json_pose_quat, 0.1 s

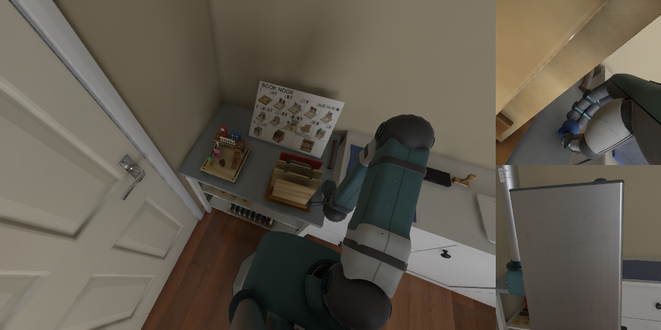R 473 11 792, 23 -5 -97, 97 7 22, 17, tips 15 30 124, 24 63 126, 6 62 125. Base. Head 24 60. Camera 2 200 1653, 46 20 -86, 41 -91 0
{"arm": {"position": [0.473, 0.011, 0.792], "rotation": [0.102, 0.680, 0.724, 0.058], "gripper": 0.017, "thumb": [0.015, 0.030, 0.124], "index": [0.024, 0.063, 0.126], "middle": [0.006, 0.062, 0.125]}, "base": [0.000, 0.000, 0.000], "head": [0.418, 1.042]}

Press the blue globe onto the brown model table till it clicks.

{"arm": {"position": [0.473, 0.011, 0.803], "rotation": [0.101, 0.680, 0.724, 0.058], "gripper": 0.016, "thumb": [0.015, 0.032, 0.123], "index": [0.023, 0.061, 0.125], "middle": [0.006, 0.063, 0.125]}, "head": [0.417, 1.042]}
